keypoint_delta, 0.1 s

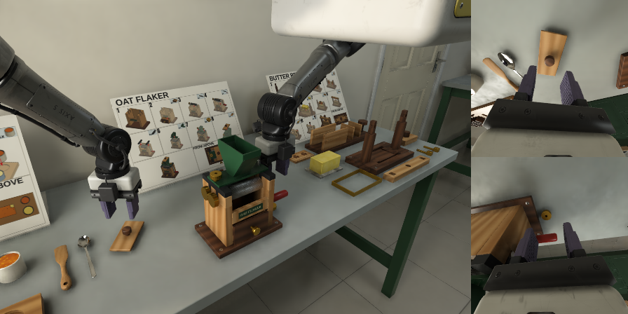R 99 385 668, 0 100 0, 82 0 57, 46. L -269 414 543, 0 100 0, 100 0 -3, 44. Base. Camera 1349, 0 45 89, 100 1 0

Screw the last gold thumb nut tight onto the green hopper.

R500505500 L500500500 B500500500
